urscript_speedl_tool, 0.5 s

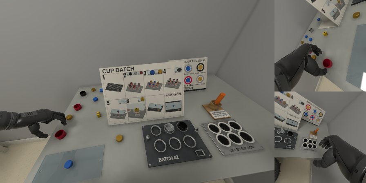R 356 155 41, 0 100 0, 29 0 96, 60, tips 15 10 124, 21 85 126, 4 85 125, -12 85 122, -27 83 111. L -405 393 212, 0 100 0, -56 1 -83, 60, tips 15 -9 125, 24 -84 126, 7 -84 125, -10 -41 66, -22 -39 60. Base. Camera 458, -3 65 76, 100 5 0

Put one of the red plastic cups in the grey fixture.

speedl(in_tool([0.000, 0.000, 0.000, 0.00, 0.00, 0.00]), a=5) # right
rq_move(95) # right
set_thumb([0.000, 0.000, 0.000]) # right
set_index([0.000, 0.000, 0.000]) # right
set_middle([0.000, 0.000, 0.000]) # right
set_ring([0.000, 0.000, 0.000]) # right
set_little([0.000, 0.000, 0.000]) # right
speedl(in_tool([0.000, 0.001, 0.013, 0.00, 0.00, -0.01]), a=5) # left
rq_move(96) # left
set_thumb([0.000, 0.000, 0.000]) # left
set_index([0.000, 0.000, 0.000]) # left
set_middle([0.000, 0.000, 0.000]) # left
set_ring([0.000, 0.000, 0.000]) # left
set_little([0.000, 0.000, 0.000]) # left
set_base([0.000, 0.000, 0.000])
